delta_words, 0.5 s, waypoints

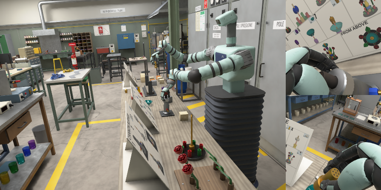R 88 277 1747, 6 86 -50, -99 0 -13, 10, tips 12 27 104, 20 48 105, 5 50 105. L 136 507 1458, 0 100 0, 75 0 67, 39, tips 9 -12 104, 20 -64 105, 4 -64 105. Base. Camera 629, -2 30 95, 100 8 0

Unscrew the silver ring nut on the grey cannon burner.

R left 1 away 1 close 10t501515495i499494498m500491496 L away 1 cw 7 close 1t500501500i500499500m500499500 B500500500
